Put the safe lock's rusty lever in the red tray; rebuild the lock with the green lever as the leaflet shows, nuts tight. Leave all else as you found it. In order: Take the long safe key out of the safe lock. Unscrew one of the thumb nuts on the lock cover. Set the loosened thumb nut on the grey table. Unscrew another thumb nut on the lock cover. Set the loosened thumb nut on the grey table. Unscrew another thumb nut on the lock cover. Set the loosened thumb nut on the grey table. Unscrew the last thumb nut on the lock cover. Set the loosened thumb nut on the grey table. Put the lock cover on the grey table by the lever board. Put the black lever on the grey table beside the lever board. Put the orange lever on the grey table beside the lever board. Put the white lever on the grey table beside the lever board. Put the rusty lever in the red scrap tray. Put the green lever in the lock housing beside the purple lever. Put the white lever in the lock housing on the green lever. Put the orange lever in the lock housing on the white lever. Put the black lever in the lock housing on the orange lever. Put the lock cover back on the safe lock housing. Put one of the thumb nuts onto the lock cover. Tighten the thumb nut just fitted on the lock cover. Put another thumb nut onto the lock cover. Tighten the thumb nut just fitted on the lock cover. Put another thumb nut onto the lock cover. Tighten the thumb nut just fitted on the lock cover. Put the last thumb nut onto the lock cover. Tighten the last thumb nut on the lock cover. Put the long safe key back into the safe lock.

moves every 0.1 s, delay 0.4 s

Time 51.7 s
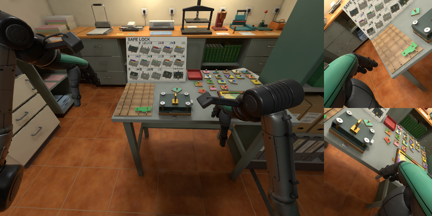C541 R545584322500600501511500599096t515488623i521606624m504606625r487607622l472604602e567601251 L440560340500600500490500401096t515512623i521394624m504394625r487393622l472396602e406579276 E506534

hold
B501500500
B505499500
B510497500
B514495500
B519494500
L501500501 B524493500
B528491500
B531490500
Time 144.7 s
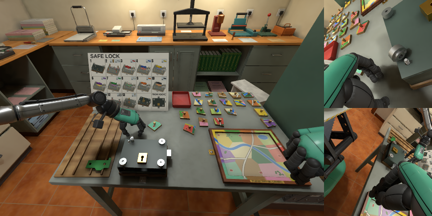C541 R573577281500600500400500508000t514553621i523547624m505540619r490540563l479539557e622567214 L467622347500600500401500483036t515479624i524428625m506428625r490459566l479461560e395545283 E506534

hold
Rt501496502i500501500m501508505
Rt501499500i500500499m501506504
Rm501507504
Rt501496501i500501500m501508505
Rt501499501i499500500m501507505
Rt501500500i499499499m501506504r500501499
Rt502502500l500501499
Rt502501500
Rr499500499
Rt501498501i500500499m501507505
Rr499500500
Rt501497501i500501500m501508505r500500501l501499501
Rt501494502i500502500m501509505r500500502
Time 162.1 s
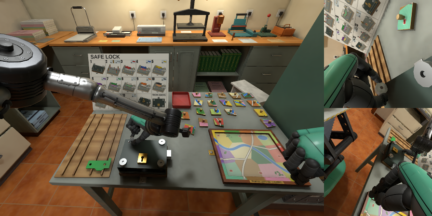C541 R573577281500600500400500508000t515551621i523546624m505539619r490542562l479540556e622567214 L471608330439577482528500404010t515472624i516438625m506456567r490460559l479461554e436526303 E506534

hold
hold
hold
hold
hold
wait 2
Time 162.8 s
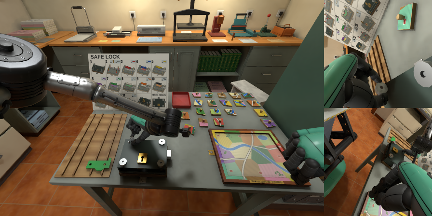C541 R573577281500600500400500508000t515551621i523546624m505539619r490542562l479540556e622567214 L471608330439577482528500404010t515472624i516438625m506456565r490459557l478459552e436526303 E506534

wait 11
L499496500
L499492500
L500490500t501492498i500506499r500499500e500492499
L500491500
L500492500
L500491501500500499500
L499493503501501497500
L497494505502502494500
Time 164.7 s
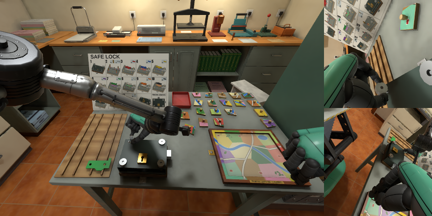C541 R573577281500600500400500508000t515551621i523546624m505539619r490542562l479540556e622567214 L471604330439577482528500404010t515471624i515437626m506456565r490458557l478459552e435523303 E506534

L497494508502502491500
L496493510503503488500
L496493512503504487500
L495494511503504486500
L495497510503503486500
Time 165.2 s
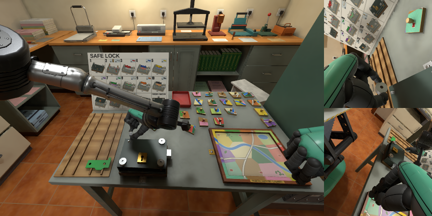C541 R573576281500600500400500508000t515551621i523546624m505539619r490542562l479540556e622567214 L471601331442580484527500404010t516471624i515437626m506456565r490458557l478459552e432521302 E506534

L495501509503503486500e475500489
L496504508502503486500
L496504507502503486500i501508497
L496503508502503486500
L496504507502503486500
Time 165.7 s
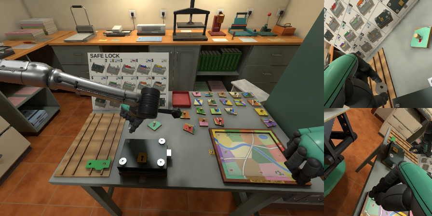C541 R573576281500600500400500508000t515551621i523546624m505539619r490542562l479540556e622567214 L469599337463593492521499402010t516471624i515437626m506456565r490458557l478459552e415519296 E506534

L495504507502503486500
L494504507502503486500
L495505507502503486500
L495505507502503486500
L495506507502503487500e482508484
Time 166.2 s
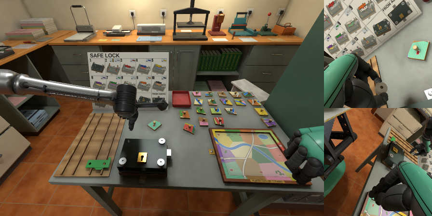C541 R573576280500600500400500508000t515551621i523546624m505539619r490542562l479540556e622567214 L468601342487599496515498401009t516471624i515437625m506456565r490458557l478459552e401523288 E506534

L495506507502503487500e485507485
L496509505502503487500
L497513502501503487500
L498516500501503488500
L498517500501503488500
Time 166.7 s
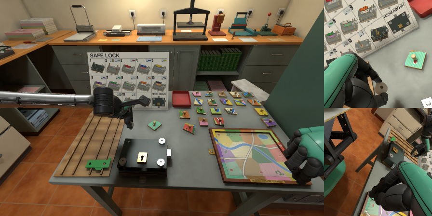C541 R573576281500600500400500508000t515551621i523546624m505539619r490542562l479540556e622567214 L466604346512599500509499400009t516471624i515437625m506456565r490458557l478459552e391528280 E506534

Rm501507504 L498517500500503488500
L498516500500503489500
Rt501501500 L499513500501503492500
Ri500500499l500500499 L499510500501502495500
Rr500500499 L499508499500501497500t499493498
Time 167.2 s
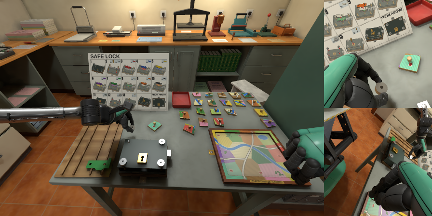C541 R573577281500600500400500508000t515551621i523546624m505539619r490542562l479540556e622567214 L466612347534594500503499400009t516471624i515437625m506456565r490458557l478459552e386535275 E506534

Rt501499501i500501500m501508505 L500509499
Rt501497501r500499501l500500501 L500509500
Ri500502500m501509505 L500508500
Rm501508505r500499502l500500502 L500505500
Rt501501500i500500499m501507504
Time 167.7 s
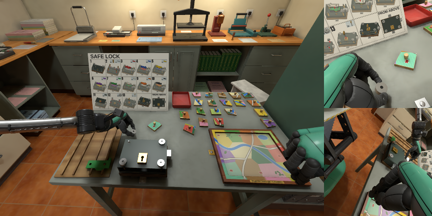C541 R573577281500600500400500508000t515551622i523546624m505540619r490542561l479540555e622567214 L465619347544590499499499400010t515471624i515437625m506456565r490458557l478459552e386538274 E506534

Rt501503499i499499499m501506504r499500499l501500500 Lt502492498i501506499
Rt501501499m501507504r499501498l501500499
Rt501499501i500501500m501507505r500501499
Rt502504499i500498499m501506504l500500499
Rt502505498m501505503r500500499l500501499
